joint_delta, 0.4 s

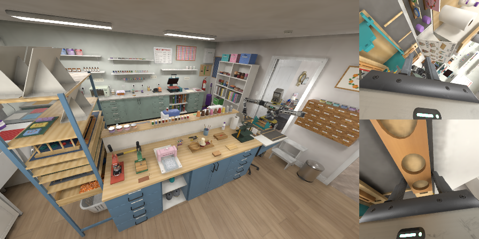R joints 92 68 -117 105 -83 79 -137, 332 -337 26, -31 5 -95, -16 -99 0, 67. L joints 114 52 -103 107 -65 47 -90, 485 90 289, 31 -63 -71, 51 -52 69, 30. Torso joints 475. Base. Camera 2803 784 1199, -50 -71 -49, -84 55 5

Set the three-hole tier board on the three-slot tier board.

R502502501502500504501479 B500500500
